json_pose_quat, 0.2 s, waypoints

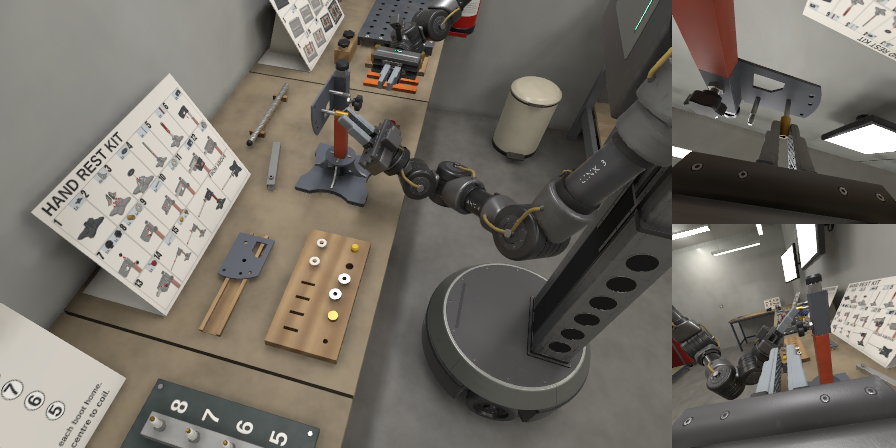R 537 -11 226, 1 100 0, 100 -1 0, 10. L 572 170 247, 76 8 64, 0 99 -12, 12. Base. Camera 364 856 771, 20 -61 -77, -95 -33 1
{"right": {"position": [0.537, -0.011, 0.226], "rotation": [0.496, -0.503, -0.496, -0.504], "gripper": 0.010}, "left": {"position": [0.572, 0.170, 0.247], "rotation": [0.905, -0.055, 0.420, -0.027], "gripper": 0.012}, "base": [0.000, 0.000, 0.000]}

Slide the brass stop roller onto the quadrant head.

{"right": {"position": [0.538, -0.010, 0.225], "rotation": [0.497, -0.509, -0.495, -0.499]}, "left": {"position": [0.582, 0.171, 0.247], "rotation": [0.904, -0.052, 0.423, -0.029], "gripper": 0.009}, "base": [-0.001, 0.000, 0.000]}
